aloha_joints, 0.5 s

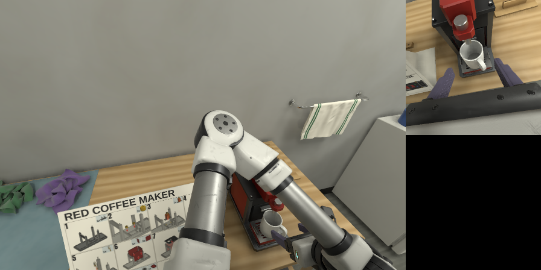R joints 16 108 106 136 112 107 29, 461 -325 154, 73 0 -68, 0 -100 0, 79. Torso joints 670. Base. Camera 256 -21 680, 80 -19 -57, -23 -97 0
[0.279, 1.892, 1.859, 2.380, 1.947, 1.867, 0.502, 0.72, 0.670, 0.000, 0.000, 0.000]

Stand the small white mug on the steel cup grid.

[0.314, 1.934, 1.825, 2.390, 1.869, 1.874, 0.470, 0.72, 0.671, 0.000, 0.000, 0.000]
